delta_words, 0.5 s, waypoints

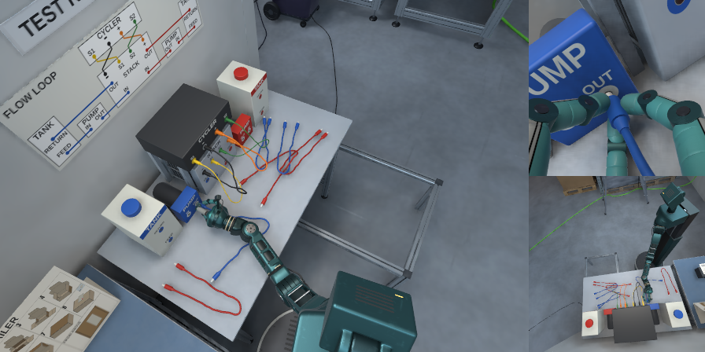R -334 1192 559, -69 37 62, 59 79 19, 11, tips 0 -16 150, 11 6 150, -11 6 150. Base. Camera 2055, -6 86 50, 100 6 0

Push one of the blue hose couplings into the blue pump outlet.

R left 6 away 3 close 11t499516491i476488483m525492484
